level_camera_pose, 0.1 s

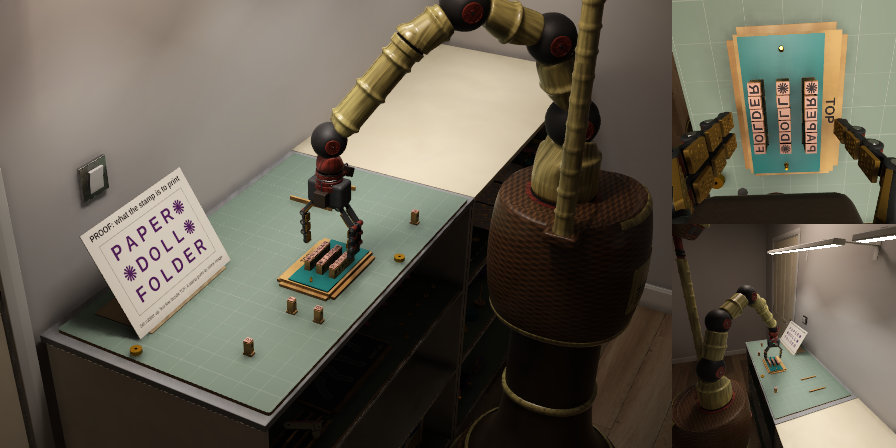R -14 1236 1982, 0 100 0, -87 0 50, 113. Base. Camera 2228, 0 51 86, 100 0 0
R497809746500600500413500550113 B500500500

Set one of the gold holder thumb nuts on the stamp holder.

R496808745500600500413500550113
